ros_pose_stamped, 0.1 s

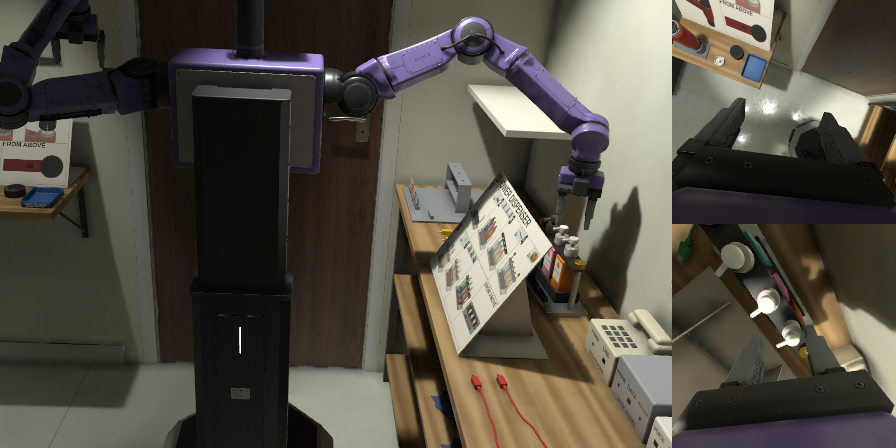R -71 -761 203, -2 -1 -100, -34 -94 1, 52. L 258 449 453, 41 14 -90, 20 -98 -7, 94. Base. Camera -1521 -147 828, 91 -4 -41, -2 -100 5
right_pose: {position: {x: -0.0711, y: -0.7609, z: 0.2029}, orientation: {x: 0.985, y: -0.175, z: -0.007, w: 0.004}}
right_gripper: {position: 0.0516}
left_pose: {position: {x: 0.2576, y: 0.4486, z: 0.4529}, orientation: {x: -0.971, y: -0.088, z: -0.217, w: 0.054}}
left_gripper: {position: 0.0940}
base: {forward: 0.0000, left: 0.0000, turn_left: 0.000}

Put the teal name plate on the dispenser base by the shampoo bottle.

right_pose: {position: {x: -0.0526, y: -0.7618, z: 0.2048}, orientation: {x: 0.995, y: 0.099, z: 0.000, w: 0.008}}
left_pose: {position: {x: 0.2573, y: 0.4491, z: 0.4528}, orientation: {x: -0.971, y: -0.088, z: -0.217, w: 0.054}}
base: {forward: 0.0000, left: 0.0001, turn_left: 0.000}
